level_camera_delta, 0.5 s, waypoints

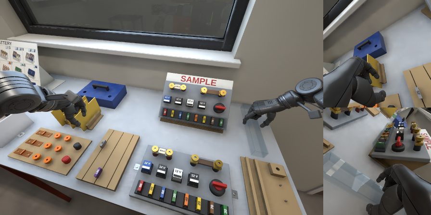R 421 472 397, 0 100 0, -96 0 27, 38, tips 15 11 124, 15 83 125, 6 43 74, -10 41 66, -21 39 60. L -301 368 336, 0 100 0, 0 0 -100, 19, tips 15 -23 124, 15 -71 126, 6 -43 74, -10 -40 66, -21 -39 59. Base. Head 0 40. Camera 511, 0 68 73, 100 0 0

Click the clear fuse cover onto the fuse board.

R500501500499501500485t500513500i500489500m500500500r500500500l500500500 L500500500500498500501t500500501i500501500m500500500r500500500l500500500 B500500500
